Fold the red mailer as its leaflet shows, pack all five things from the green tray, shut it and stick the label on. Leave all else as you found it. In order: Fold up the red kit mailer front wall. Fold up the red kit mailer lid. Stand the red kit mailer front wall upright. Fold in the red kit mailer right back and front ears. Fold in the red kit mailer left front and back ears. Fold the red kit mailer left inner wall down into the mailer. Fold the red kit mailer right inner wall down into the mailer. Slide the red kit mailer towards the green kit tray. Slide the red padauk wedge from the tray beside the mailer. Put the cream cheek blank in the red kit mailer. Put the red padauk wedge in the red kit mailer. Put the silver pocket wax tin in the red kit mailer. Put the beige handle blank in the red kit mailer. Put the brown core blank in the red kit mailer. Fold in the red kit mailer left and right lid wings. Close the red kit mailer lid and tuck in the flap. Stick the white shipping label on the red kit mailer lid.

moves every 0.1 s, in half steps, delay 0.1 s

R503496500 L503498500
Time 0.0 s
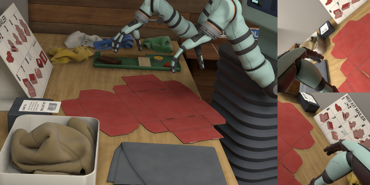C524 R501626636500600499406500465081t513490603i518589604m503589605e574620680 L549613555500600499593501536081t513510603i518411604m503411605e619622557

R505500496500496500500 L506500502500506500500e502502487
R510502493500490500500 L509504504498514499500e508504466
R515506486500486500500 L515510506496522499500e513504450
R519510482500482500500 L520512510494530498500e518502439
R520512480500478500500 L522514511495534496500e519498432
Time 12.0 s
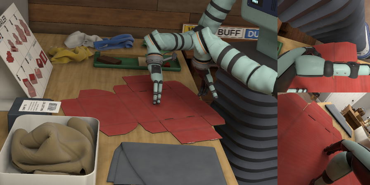C524 R529659605500600498501498400081t513489603i518589604m504590605e577621680 L563644570479594473463466413072t573516579i520433588m504429594e613607516

L550512527499494494500t487503507
L550514527499494494500t487503507e524518511
L548516526499492494500t486502506
L545520524499492494500t484503505
L537534518t486504503
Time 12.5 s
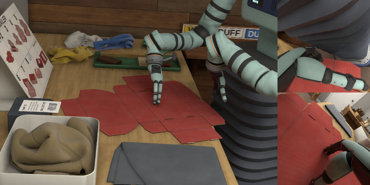C524 R529659605500600498501498400081t513489603i518589604m504590605e577621680 L577648577485594470468467411075t553518592i520433588m504429594e619612518

L526546512498498499500t487502503e539524522
L514552505t485500504
L506552502t484499504
L500544500t484500502
L498530499t488501500
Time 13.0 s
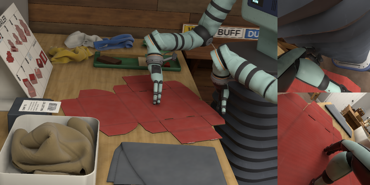C524 R529659605500600498501498400081t513489603i518589604m503590605e577621680 L583661580488594468469466411077t530520599i520433588m504429594e628617523

L491514496
L483504492
L480500493
L480500493t499500500
L488498496
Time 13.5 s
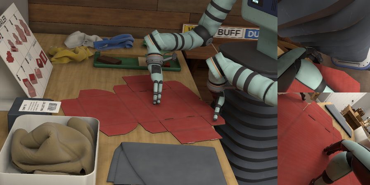C524 R529659605500600498501498400081t513489603i518589604m504590605e577621680 L580666578488594469469466411078t518521599i520433588m504429594e627617524

Rm499498501 L497498498
hold
hold
L500490500
L500482500e500500500
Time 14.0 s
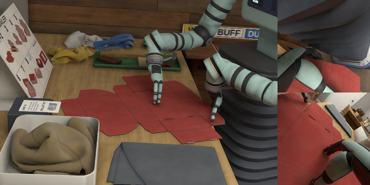C524 R529659605500600498501498400081t513489603i518589604m503590605e577621680 L578666578488594469469466411078t517521599i520433588m504429594e626617524

Rt501501500m500498501 L503476500
L503474500
L498472499
L497470498
R502506501 L492470497
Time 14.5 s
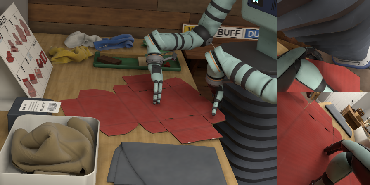C524 R529659605500600498501498400081t513489603i518589604m503590605e577621680 L578660578487594468469466411078t517521599i520432588m504429594e625616522

L490470497
L485468496
L481468496
L479472494501498498500
Rt501502500 L479474492e482490497
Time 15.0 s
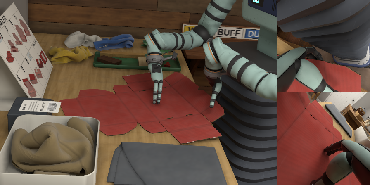C524 R529658605500600499501499400081t513489603i518589604m502589605e577621680 L575652576487594468469466411079t517521599i520432588m505428594e620613520

Rt501503500m501498501 L478476493
Rm502498501 L476480495m499502499
Rt501505501 L473482492
Rt501506502 L472484491
Rt501506502m503496501 L472486491
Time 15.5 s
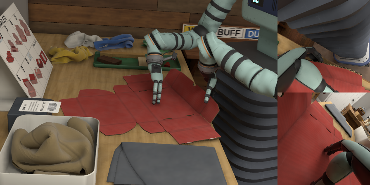C524 R529658605500600499501499400081t513490602i518589604m502591605e577621680 L569648574488594468469466411079t517521599i520432588m505427594e615610518

Rt501507502 L474490491
L474494491
Rt501505501 L478496493
Rt501502500m503495502 L482496494
Rt501501500 L484498495
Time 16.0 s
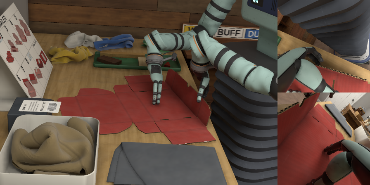C524 R529659605500600498501498400081t513494604i518589604m503591605e577621680 L563647572488594469469467411079t517521599i520433588m505427594e611607518

Rm503494502 L486500495
R503506502503498500500m503493501 L490498497
L492498497
hold
Rt500501500m502493501
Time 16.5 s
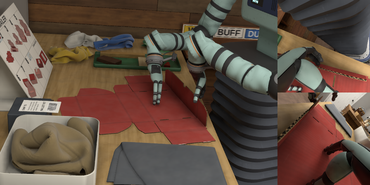C524 R529659605500600498501498400081t514494604i518589604m504591605e577621680 L560647571488594469469467411079t517521599i520433588m505427594e609607518

hold
hold
Rm501493502
hold
hold
Rm501492501
hold
hold
Rm501492502
hold
hold
Rm500492502
hold
Rt500501500
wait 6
Rm500491501
hold
hold
Rt500499500
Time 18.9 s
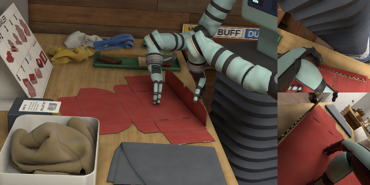C524 R529659605500600498501498400081t513494603i518589604m503589605e577621680 L560647571488594469469467411079t517521599i520433588m505427594e609607518

Rt499500500m501493502
Rt500501500
hold
Rt500498501
Rt500496501
Rt500496500m500494501
Rt500496499
L508502503
R502508504 L517506508e516514505
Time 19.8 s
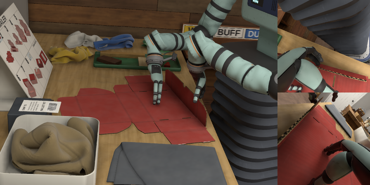C524 R529659605500600498501498400081t513491604i518589604m503589605e577621680 L560647571488594469469467411079t517521599i520433588m505427594e609607518

Rt499498499 L526510515
L532512524
Rm501495502 L525512536
Rt500501500 L511512546
L503510550
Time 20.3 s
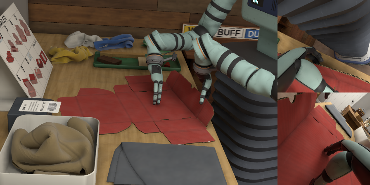C524 R529659605500600497501497400081t512488602i518589604m503589605e577621680 L566650575488594469469466411078t517521599i520433588m504429593e613610521

Rt501502501 L497506550e487512540
L496502542
L497500528
L499498514
hold
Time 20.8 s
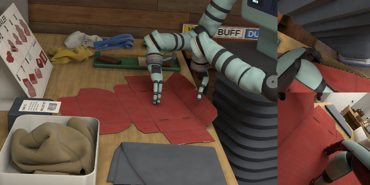C524 R529659605500600497501497400081t513489603i518589604m504590605e577621680 L566652587489594468469466411078t517521599i520433588m504429593e609613530

hold
L497494498
L491492498
L484486495
Rt500501500 L478480493
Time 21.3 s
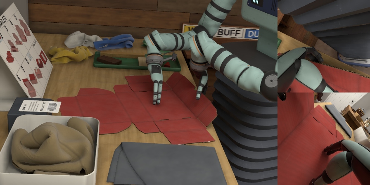C524 R529659605500600497501497400081t513489603i518589604m504590605e577621680 L565652588488594469469467411078t517521599i520433588m504429593e608612530

L474482491
Rt500502500 L472486491
L470490490
L466492489
Rm500495501 L467496490
